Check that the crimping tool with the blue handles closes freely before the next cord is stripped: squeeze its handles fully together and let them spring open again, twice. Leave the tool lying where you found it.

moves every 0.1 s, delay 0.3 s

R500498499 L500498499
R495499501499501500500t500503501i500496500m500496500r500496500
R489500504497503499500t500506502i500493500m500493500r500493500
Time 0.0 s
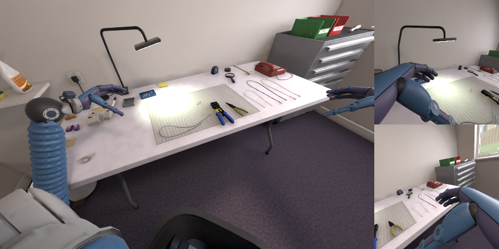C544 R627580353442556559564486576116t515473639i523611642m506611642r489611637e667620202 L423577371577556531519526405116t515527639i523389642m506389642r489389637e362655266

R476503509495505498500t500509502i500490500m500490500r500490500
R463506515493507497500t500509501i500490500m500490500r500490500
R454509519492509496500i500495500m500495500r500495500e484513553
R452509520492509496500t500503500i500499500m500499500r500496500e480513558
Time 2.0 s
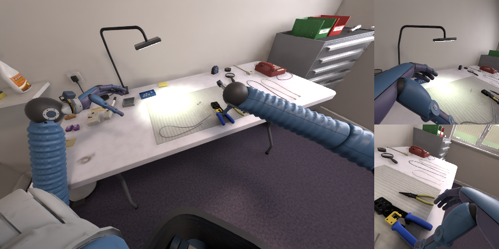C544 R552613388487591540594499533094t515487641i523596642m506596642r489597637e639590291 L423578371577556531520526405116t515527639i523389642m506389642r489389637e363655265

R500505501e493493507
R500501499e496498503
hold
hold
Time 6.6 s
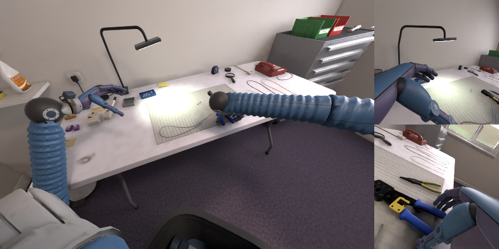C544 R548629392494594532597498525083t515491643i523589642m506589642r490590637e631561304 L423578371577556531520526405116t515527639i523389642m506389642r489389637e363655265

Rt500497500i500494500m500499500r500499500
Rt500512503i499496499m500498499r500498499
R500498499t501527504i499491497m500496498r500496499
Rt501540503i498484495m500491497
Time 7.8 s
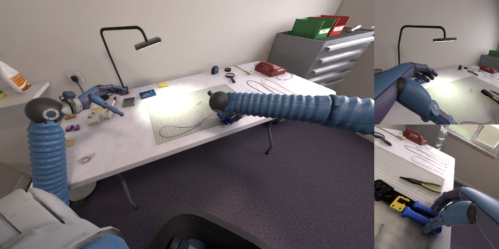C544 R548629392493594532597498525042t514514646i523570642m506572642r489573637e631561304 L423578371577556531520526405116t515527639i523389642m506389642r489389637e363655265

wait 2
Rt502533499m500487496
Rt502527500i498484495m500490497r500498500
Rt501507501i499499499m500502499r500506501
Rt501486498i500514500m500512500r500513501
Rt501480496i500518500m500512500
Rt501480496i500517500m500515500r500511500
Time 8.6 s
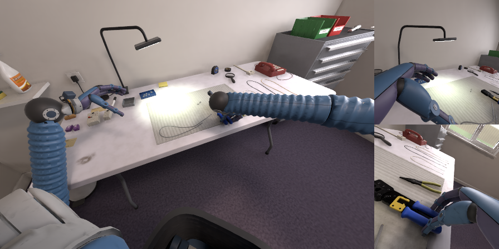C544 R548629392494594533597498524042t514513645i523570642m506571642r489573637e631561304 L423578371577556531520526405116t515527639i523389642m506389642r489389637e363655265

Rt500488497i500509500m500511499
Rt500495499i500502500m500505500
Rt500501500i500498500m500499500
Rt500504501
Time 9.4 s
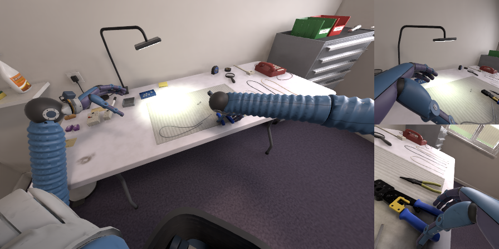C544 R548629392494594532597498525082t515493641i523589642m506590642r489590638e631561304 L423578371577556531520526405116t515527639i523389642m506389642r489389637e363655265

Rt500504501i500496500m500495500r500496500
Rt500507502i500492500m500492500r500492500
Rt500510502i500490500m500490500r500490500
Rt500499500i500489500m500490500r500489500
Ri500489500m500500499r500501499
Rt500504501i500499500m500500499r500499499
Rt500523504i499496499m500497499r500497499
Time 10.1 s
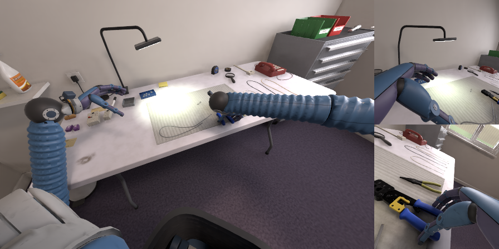C544 R548629392494594532597498525068t515499643i523581642m506582642r489583638e631561304 L423578371577556531520526405116t515527639i523389642m506389642r489389637e363655265

Rt500537504i499489497m500491499r500496500
Rt501538502i498482495m500490498r500495499
Rt502527501i499482495m500490498r500493499
Rt503531498i498478494m499486497r500495499
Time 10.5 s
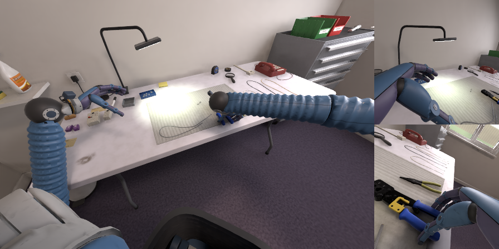C544 R548629392494594532597498525062t515501643i523577642m506579642r489579637e631561304 L423578371577556531520526405116t515527639i523389642m506389642r489389637e363655265

hold
Rr500496500
Rt503534498i498478494m500487497
hold
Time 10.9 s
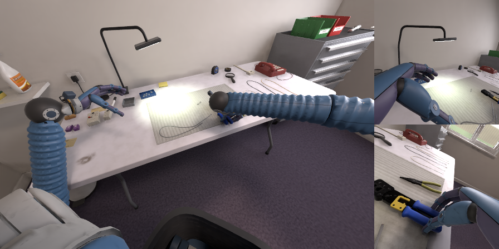C544 R548629392494594532597498525042t514516646i523572642m506573642r489575637e631561304 L423578371577556531520526405116t515527639i523389642m506389642r489389637e363655265

Rt503532499r501495499
Rt502530499i499480494
Rt502528500i499481495m500489497
Rt502524500i499484496m500491497r500497499
Rt501510501i499494499m500496499r500499500
Rt499500500i499500500m499500500r500501500
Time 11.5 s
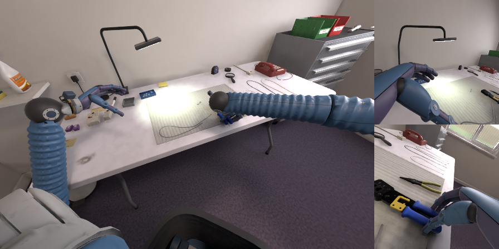C544 R548629392494594532597498525042t514515645i523571642m506572642r490574637e631561304 L423578371577556531520526405116t515527639i523389642m506389642r489389637e363655265

Rt499500500i499501500m500501500
Rt499500500m500501500r500501500
Ri500500499r500501500
Rt500502501i500501500m500501500r500502500
Rt500498500i500505500m500505500r500505500
Rt501493499i500509500m500508499r500509500
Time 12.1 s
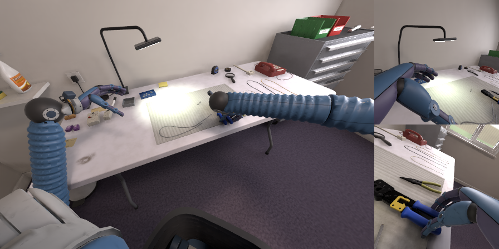C544 R548629392494594532597498525050t514509645i523574643m506575643r490576638e631561304 L423578371577556531520526405116t515527639i523389642m506389642r489389637e363655265

Rt501488497i500512499m500511499r500512499
Rt501486496i500513499m500513498r500514499
Rt501484496i500510500m500513499r500511499
Rt500489501m500506500r500505500
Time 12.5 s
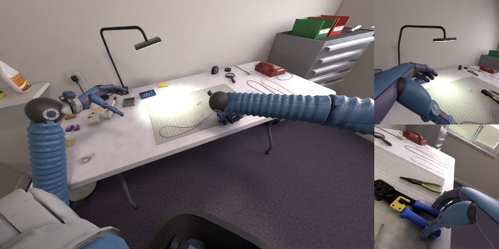C544 R548629392494594532597498525062t514504644i523580642m506581643r489583638e631561304 L423578371577556531520526405116t515527639i523389642m506389642r489389637e363655265

Rt499495502m500501501r500500501
Rt499500502m500498501r500498501
R501493498t500502501
R501487497m500499500
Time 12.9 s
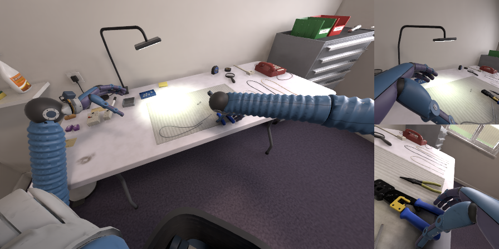C544 R548629392494594532597498525093t515487641i523594642m506596641r489597637e631561304 L423578371577556531520526405116t515527639i523389642m506389642r489389637e363655265

R504476494
R507465491e505466497
R512460489e509459493
R516461487e514470488
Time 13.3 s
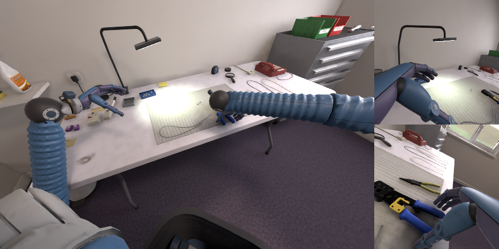C544 R548627391494594533597498525092t515488644i523594642m506594642r489595638e631560304 L423578371577556531520526405116t515527639i523389642m506389642r489389637e363655265

R522466486e517482485
R524468486e520484482
R521476489
R514485492
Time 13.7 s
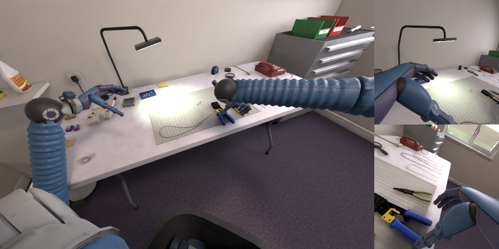C544 R553612387494594533597498525091t515488644i523594642m506594642r489595638e637546300 L423578371577555531520526405116t515527639i523389642m506389642r489389637e363655265

R507493496
R503496498
hold
hold
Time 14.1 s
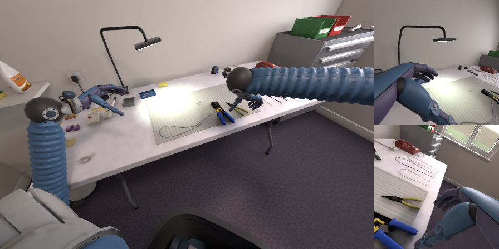C544 R561602383494594533597498525091t515488644i523594642m506594642r489595638e644541293 L423577371577556531520526405116t515527639i523389642m506389642r489389637e362655265

hold
hold
hold
hold
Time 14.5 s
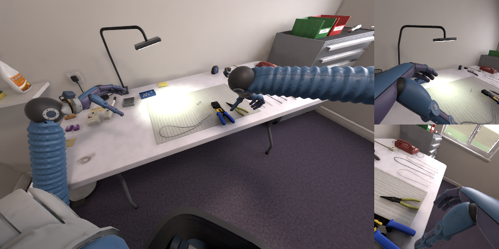C544 R562601383494594532597498525091t515488644i523594642m506594642r489595638e644540292 L423578371577556531520526405116t515527639i523389642m506389642r489389637e362655265

hold
hold
hold
hold
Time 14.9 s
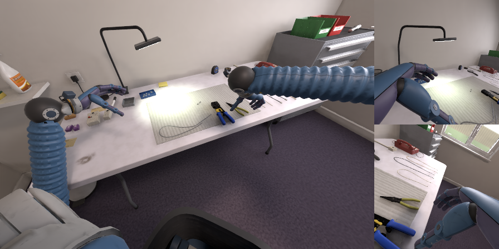C544 R562601383494594532597498525091t515488644i523594642m506594642r489595638e644540292 L423577371577556531520526405116t515527639i523389642m506389642r489389637e362655265

done
